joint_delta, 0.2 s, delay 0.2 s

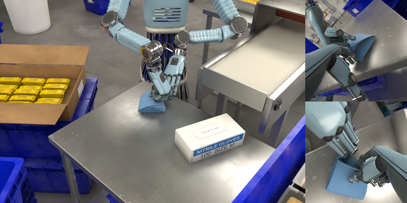R joints 61 27 -48 65 61 -84 -27, 558 -87 47, -26 -59 -76, 30 70 -65, 0, tips 20 77 126, 21 95 126, 7 63 80, -10 65 57, -22 63 50. L joints 41 38 -67 115 7 -70 58, 460 -1 25, -2 12 -99, -90 42 7, 108, tips 16 -23 126, 25 -155 127, 6 -155 127, -11 -156 122, -28 -156 103. Torso joints 387. Camera 1676 -138 881, -79 3 -61, 4 100 0

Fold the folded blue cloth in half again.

R506484490491504501464500t498514494i500485495m501499495r500500500l501500500 L499500498497499504499500i500500500m500500500
